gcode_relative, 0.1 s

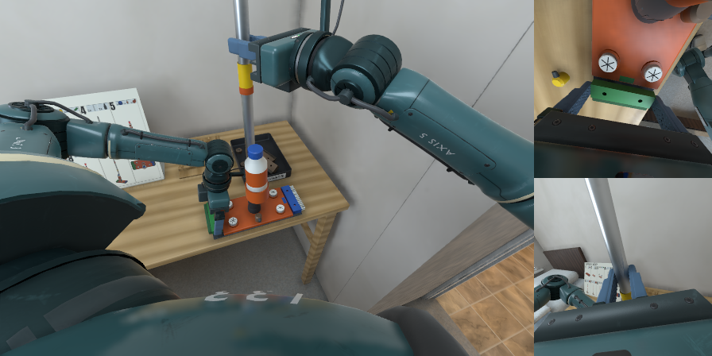R 425 290 458, 20 98 -3, 98 -20 0, 21. L 335 363 37, -16 13 -98, -64 -77 0, 103. Base. Head 32 46. Camera 98 42 566, 59 37 -72, 52 -85 0

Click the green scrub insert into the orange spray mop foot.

T1 G91 G1 X0.0 Y0.0 Z0.0 A0.0 B0.0 C0.0 S0.0
T2 G91 G1 X0.3 Y-0.1 Z-1.1 A0.0 B0.0 C0.0 S93.3
